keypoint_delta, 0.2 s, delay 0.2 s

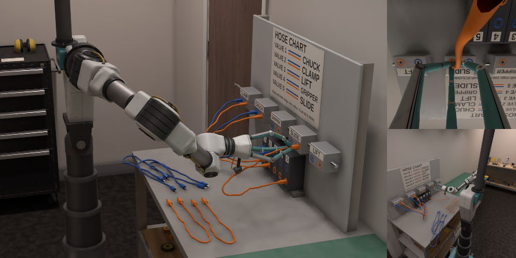R 325 809 2023, 95 13 28, -19 -50 85, 4, tips 0 -8 200, 8 6 201, -6 4 200. Base. Camera 1025, 0 34 94, 100 -1 0

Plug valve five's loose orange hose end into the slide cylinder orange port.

R498501500500497505501502497t500506497i485493494m504497498
